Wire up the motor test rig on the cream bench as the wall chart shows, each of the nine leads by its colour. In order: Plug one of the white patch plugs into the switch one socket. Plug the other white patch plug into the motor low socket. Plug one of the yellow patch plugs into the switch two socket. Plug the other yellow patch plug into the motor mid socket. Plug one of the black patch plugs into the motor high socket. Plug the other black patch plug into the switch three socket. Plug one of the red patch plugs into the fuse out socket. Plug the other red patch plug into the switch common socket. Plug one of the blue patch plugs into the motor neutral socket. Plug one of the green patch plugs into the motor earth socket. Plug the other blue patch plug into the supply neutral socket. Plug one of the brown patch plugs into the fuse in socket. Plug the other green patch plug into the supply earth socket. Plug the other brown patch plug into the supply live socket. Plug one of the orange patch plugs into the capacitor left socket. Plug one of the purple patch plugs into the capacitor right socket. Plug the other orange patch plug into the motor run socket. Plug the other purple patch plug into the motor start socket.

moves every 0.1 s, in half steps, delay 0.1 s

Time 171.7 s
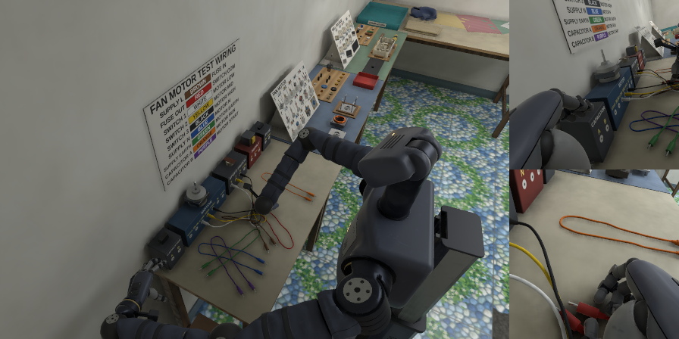C545 R511791487467591526566503575010t518529607i518565608m507543574r490540566l479539559e557703499 L431753378536580548513547413096t515512623i521394624m504394625r487393622l472396602e488712318

R500504500
R500506500
R500506500
R500500500
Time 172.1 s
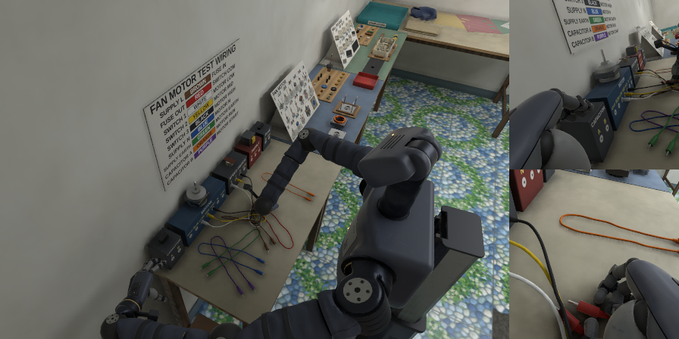C545 R511792487466591526566503575009t518529606i518565608m507543574r490540566l479539559e556703498 L431753378536580548513547413096t515512623i521394624m504394625r487393622l472396602e488712318

hold
hold
hold
hold
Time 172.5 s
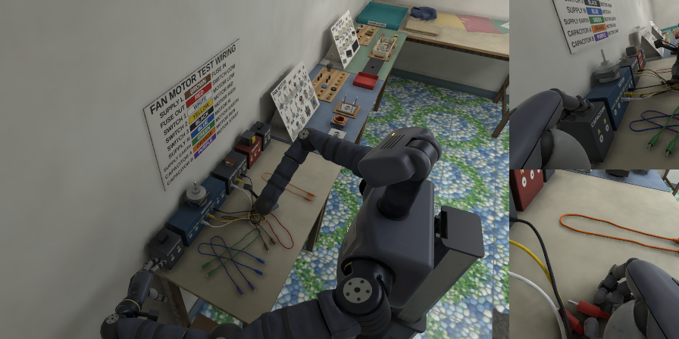C545 R511792487466591526566503575009t518530606i518565608m507543574r490540566l479539559e556703499 L431753378536580548513547413096t515512623i521394624m504394625r487393622l472396602e488712318

Rt499500500
Ri500499500
Rt500504500i501495500
Ri500495500
